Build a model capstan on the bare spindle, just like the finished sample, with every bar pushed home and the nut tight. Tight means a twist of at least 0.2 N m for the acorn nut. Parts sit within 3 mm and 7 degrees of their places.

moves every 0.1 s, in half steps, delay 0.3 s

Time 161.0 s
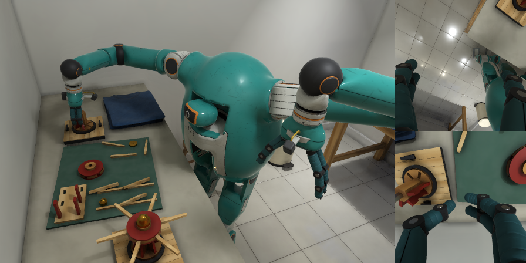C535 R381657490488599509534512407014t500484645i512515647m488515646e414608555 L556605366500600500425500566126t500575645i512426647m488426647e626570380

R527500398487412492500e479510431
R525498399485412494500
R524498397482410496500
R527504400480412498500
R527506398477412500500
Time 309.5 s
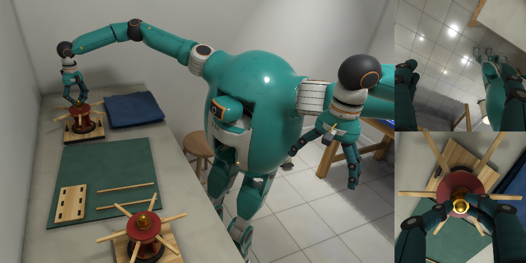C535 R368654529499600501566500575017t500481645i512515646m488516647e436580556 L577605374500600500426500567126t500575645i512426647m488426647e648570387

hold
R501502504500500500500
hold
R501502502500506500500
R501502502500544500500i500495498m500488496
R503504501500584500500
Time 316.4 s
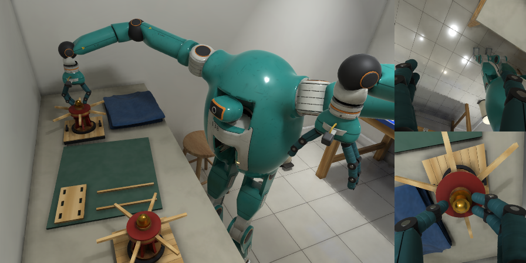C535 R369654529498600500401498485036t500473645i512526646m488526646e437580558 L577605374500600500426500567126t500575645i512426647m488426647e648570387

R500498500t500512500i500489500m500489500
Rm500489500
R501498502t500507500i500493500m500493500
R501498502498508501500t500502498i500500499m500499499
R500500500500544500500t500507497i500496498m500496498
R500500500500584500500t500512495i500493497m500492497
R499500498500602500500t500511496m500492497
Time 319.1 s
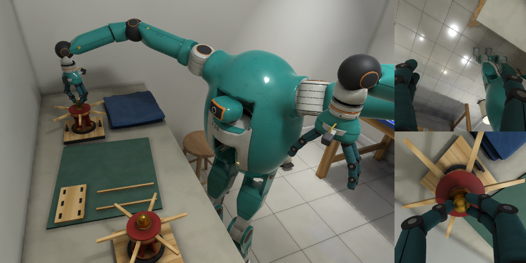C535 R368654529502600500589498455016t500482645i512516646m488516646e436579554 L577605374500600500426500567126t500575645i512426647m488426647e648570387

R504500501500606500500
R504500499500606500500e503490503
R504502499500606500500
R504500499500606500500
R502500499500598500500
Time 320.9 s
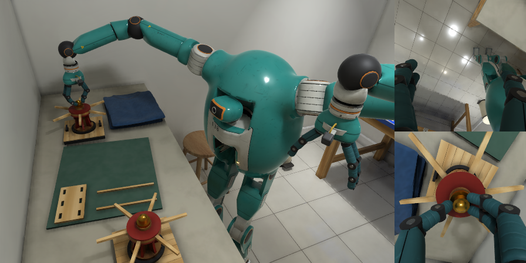C535 R369654529499600499430498429022t500480645i512519646m488519646e437577556 L577605374500600500426500567126t500575645i512426647m488426647e648570387

hold
R499500503500492500500i500502500
R499500503500454500500
R500500500500416500500
R500500500500398500500
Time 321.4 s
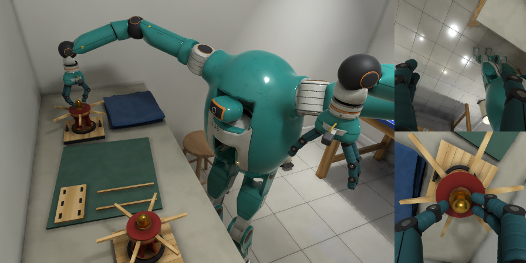C535 R369654529499600499430498428035t500473645i512525646m488526646e437577556 L577605374500600500426500567126t500575645i512426647m488426647e648570387

R498502501500394500500
R497502499500394500500
R497500499500394500500e497498491
R500500500500394500500
R499498498500394500500
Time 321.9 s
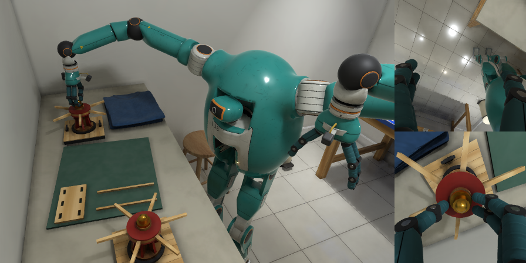C535 R368654530500600498506498400036t500473645i512526646m488526646e437579556 L577605374500600500426500567126t500575645i512426647m488426647e648570387

R498500501500394500500
R498500501500394500500
R499500498500394500500
R501500497500394500500
R499500498500394500500
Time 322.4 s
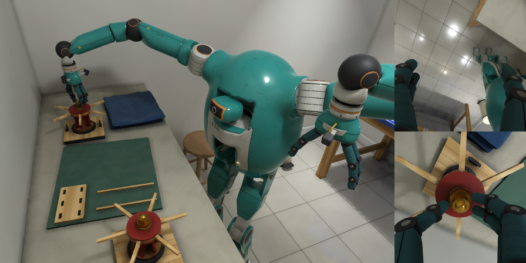C535 R368654530502600499588498452036t500473645i512526646m488526646e436579554 L577605374500600500426500567126t500575645i512426647m488426647e648570387

R500500500500394500500
R502500499498394501500e501496502
R502500499498394501500
R500500500500392500500
R500500500501392502500
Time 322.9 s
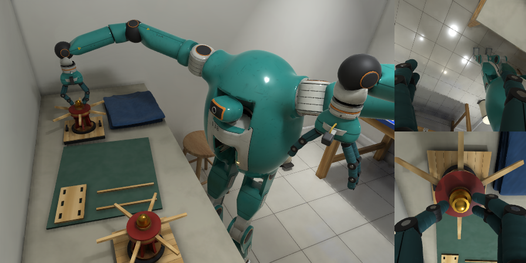C535 R368654529502600502587497548036t500473645i512526646m488526646e435581554 L577605374500600500426500567126t500575645i512426647m488426647e648570387

R502500499500394500500
R502500499500394500500
R502500499500394500500
R500500500500394500500
R501500502498394501500e501494504
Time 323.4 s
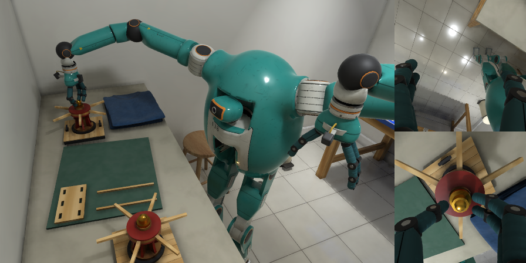C535 R369654529500600503505497600036t500473645i512526646m488526646e436580555 L577605374500600500426500567126t500575645i512426647m488426647e648570387

R501500502498394501500
R501500502500394500500
R501502502500394500500
R500500500500394500500
R500500500500400500500
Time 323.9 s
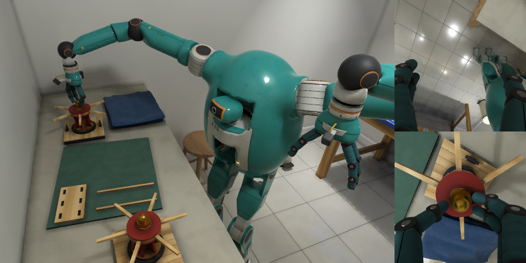C535 R369654529498600501418498558036t500473645i512526646m488526646e437580557 L577605374500600500426500567126t500575645i512426647m488426647e648570387

R500500500500438500500
R500500500500480500500
hold
hold
Rt500508500i500493500m500492500
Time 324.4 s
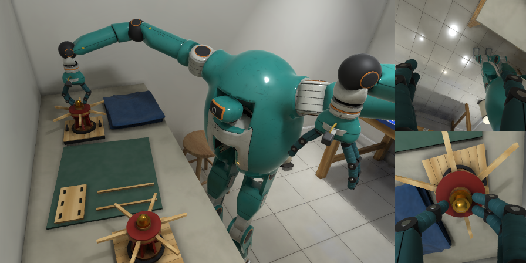C535 R369654529498600500401498484036t500473645i512526646m488526646e437581558 L577605374500600500426500567126t500575645i512426647m488426647e648570387

Rt500511500i500489500m500489500
Rt500511500m500489500
Rt500501500i500500501m500499500
Rt500503498i500500499m500499499
R500500500t500508496i500497498m500495497
Rt500512495i500493497m500492497
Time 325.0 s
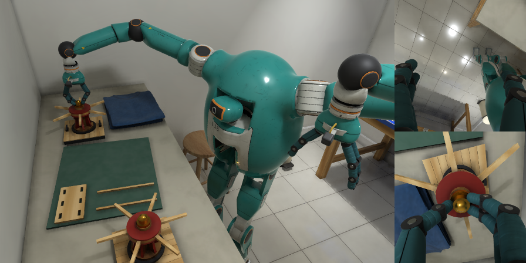C535 R369654529498600500401498484020t500481646i512518646m488518647e437581558 L577605374500600500426500567126t500575645i512426647m488426647e648570387

hold
R498498501500524500500t500511496i500493498m500491497
R498498501501566502500
R499498498501596502500
R499498498500606500500t500511496m500492498
R497498499500606500500e497494491
R498498501500606500500
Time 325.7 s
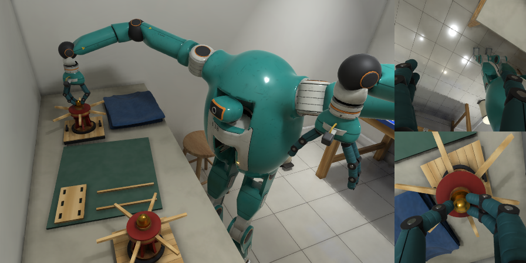C535 R369654529498600500400498507017t500482644i512516645m488517646e437580558 L577605374500600500426500567126t500575645i512426647m488426647e648570387

R498498501500606500500
R498498501500606500500
R498498501500606500500
R498498501502608499500
R499498503502608499500
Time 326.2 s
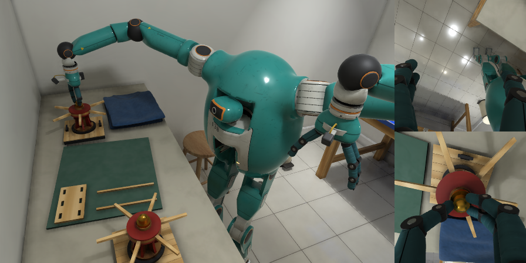C535 R369654529499600502452497588017t500482645i512516645m488517646e436580556 L577605374500600500426500567126t500575645i512426647m488426647e648570387

R499500503500606500500e497496492
R501500502500606500500
R501498502500606500500
R501500502500608500500
R501500504500606500500
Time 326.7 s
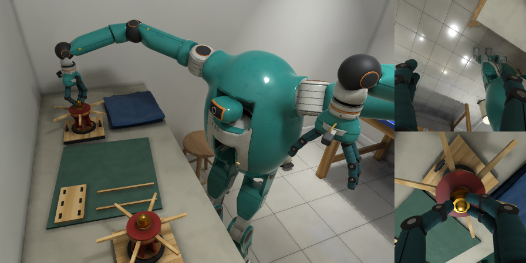C535 R368654529502600503549497587017t500482645i512516645m488517646e435580554 L577605374500600500426500567126t500575645i512426647m488426647e648570387

R501498504499606498500
R503498501499606498500
R503500501502606499500e502492499
R503500501502608499500
R503498501499606498500
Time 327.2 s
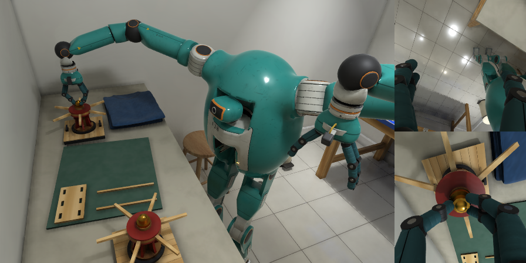C535 R368654529503600500600497504017t500482645i512516645m488517646e435580554 L577605374500600500426500567126t500575645i512426647m488426647e648570387

R503500501499606498500
R503500501500606500500
R504498499500606500500
R504498499500606500500
R502500499500606500500e503490503
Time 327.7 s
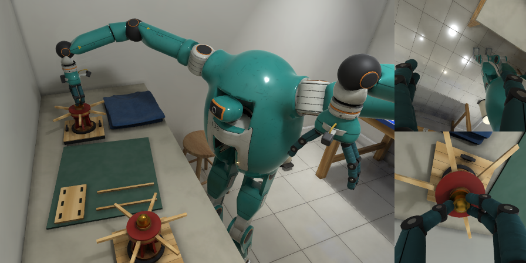C535 R368654530502600498557497418017t500483645i512516645m488517646e436579554 L577605374500600500426500567126t500575645i512426647m488426647e648570387

R502498499499608498500
R501498497500606500500
R501500497500582500500
R501498497500540500500
hold
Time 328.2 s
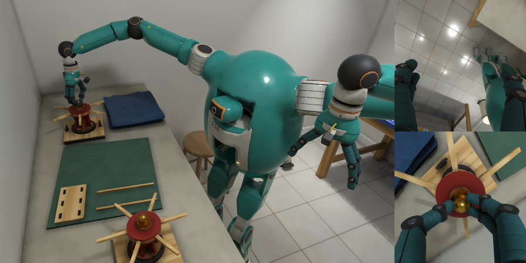C535 R369654530499600497460497408017t500483645i512516645m488517646e437578556 L577605374500600500426500567126t500575645i512426647m488426647e648570387

hold
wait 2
Rt500505498i500497499m500496498
Rt500501500i500499500m500499500
Rt500498500i500502500m500502500
R500500500t500497500i500503500m500503500
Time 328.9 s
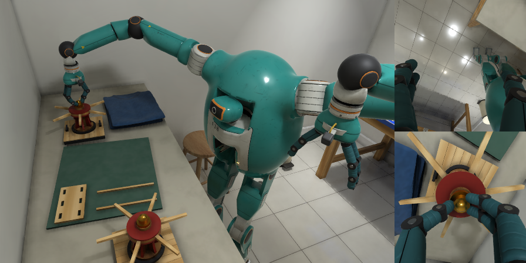C535 R369654529498600498429497429018t500482645i512517645m488518646e437577556 L577605374500600500426500567126t500575645i512426647m488426647e648570387

R500500500t500497500i500504500m500504500
Rt500494500i500507500m500507500
Rt500494500i500506501
Ri500505501
Ri500503501
hold
R500500500500476500500
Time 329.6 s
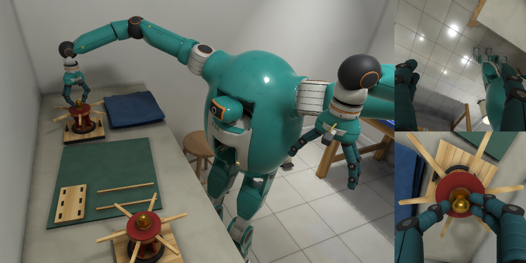C535 R369654529498600498429497429032t500475645i512523646m488525646e437577556 L577605374500600500426500567126t500575645i512426647m488426647e648570387

R498500501500432500500
R499500503500404500500
R500500500500396500500
R500500500500394500500
R498500501500394500500
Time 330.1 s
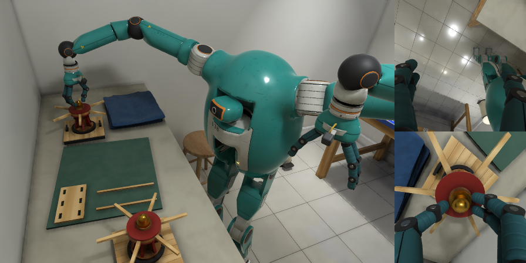C535 R368654530499600498457498410035t500473645i512525646m488526646e437578556 L577605374500600500426500567126t500575645i512426647m488426647e648570387

R498500501500394500500e494500489
R499500498500394500500
R499498498498392501500
R500502500500392500500
R498500501500394500500
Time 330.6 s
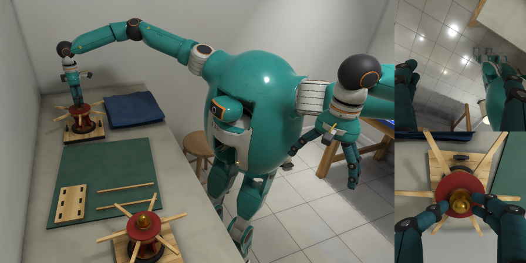C535 R368654530502600498553497415035t500473645i512525646m488526646e436579555 L577605374500600500426500567126t500575645i512426647m488426647e648570387

R497500499500394500500
R499500498501394502500
R501500497501394502500
R502500499500394500500e499496498
R500500500500394500500
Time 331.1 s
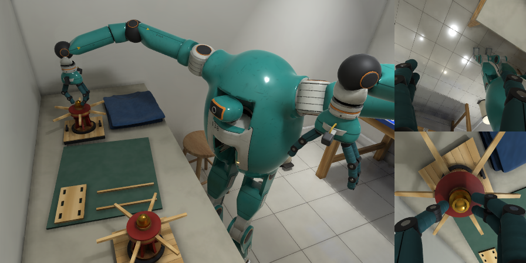C535 R368654529503600500600497500035t500473645i512525646m488526646e435580553 L577605374500600500426500567126t500575645i512426647m488426647e648569387

R499500498500394500500
R502500499500394500500
R502500499500394500500
R501500502500394500500
R502500499498394501500
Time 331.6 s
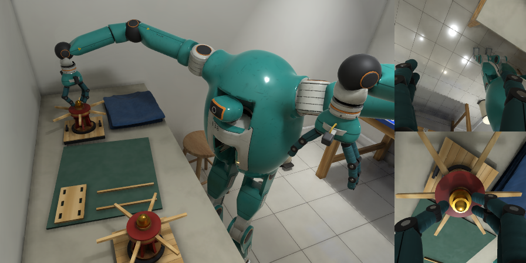C535 R368654529502600503553496585035t500473645i512525646m488526646e435580554 L577605374500600500426500567126t500575645i512426647m488426647e648569387

R502500499498394501500
R500500500500394500500e504496505
R501498502500392500500
R501498502500394500500
R501500502500394500500
